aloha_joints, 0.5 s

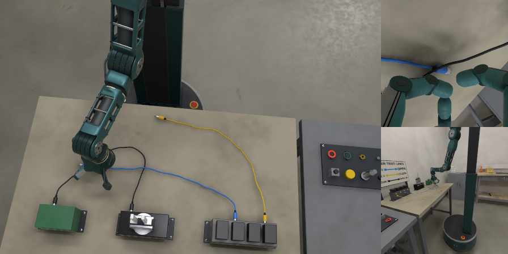R joints 17 15 77 9 -94 77, 443 -170 860, -3 -51 -86, -5 -86 51, 19, tips 0 2 134, 22 13 137, -22 13 137. Torso joints 809. Base. Camera 731 146 2020, -36 2 -93, -6 100 4
[0.298, 0.261, 1.337, 0.156, -1.637, 1.340, 0.13, 0.000, 0.002, 0.134, 0.022, 0.013, 0.137, -0.022, 0.013, 0.137, 0.809, 0.000, 0.000, 0.000]

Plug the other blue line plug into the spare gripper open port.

[0.298, 0.261, 1.336, 0.156, -1.637, 1.340, 0.25, 0.000, 0.029, 0.107, 0.022, 0.013, 0.137, -0.022, 0.012, 0.137, 0.809, 0.000, 0.000, 0.000]
